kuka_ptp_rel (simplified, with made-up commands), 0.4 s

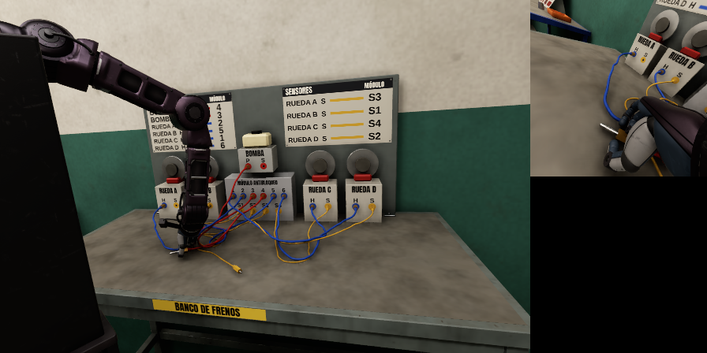R joints 153 115 117 79 -81 -45 -170, 128 -405 0, 17 24 -96, 87 -49 3, 15, tips 14 20 91, 14 59 91, 5 37 62, -8 34 56, -18 33 50. Torso joints 937. Base. Camera -701 -34 423, 72 -66 -22, -68 -73 -7

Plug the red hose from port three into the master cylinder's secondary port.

PTP_REL {A1 0.17, A2 0.13, A3 -0.01, A4 0.09, A5 -0.21, A6 -0.06, A7 -0.11}
GRIP(15.4)
